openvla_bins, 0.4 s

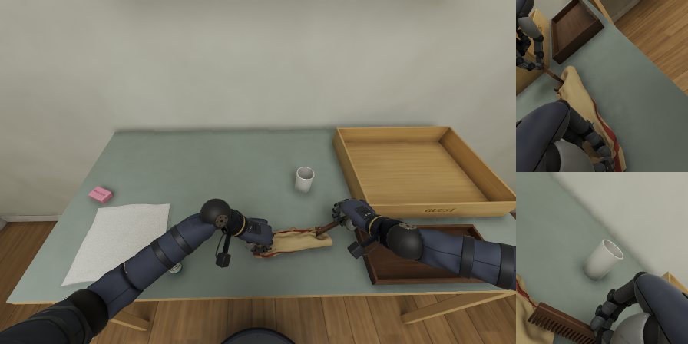R 247 149 678, -9 45 89, -33 -85 40, 0, tips 13 47 120, 21 53 122, 7 56 124, -10 43 56, -22 42 51. L 5 236 667, 0 66 75, -100 4 -4, 0, tips 16 -41 122, 17 -55 124, 6 -45 63, -11 -43 56, -22 -41 51. Base. Head 0 49. Camera 674, 0 -66 -75

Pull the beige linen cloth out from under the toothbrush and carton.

127 128 128 128 128 128 0 128 128 128 128 128 128 128 128 128 128 128 128 128 128 128 128 128 128 128 128 128 0 128 128 128 128 128 128 128 128 128 128 128 128 128 128 128 128 128 128 128 128
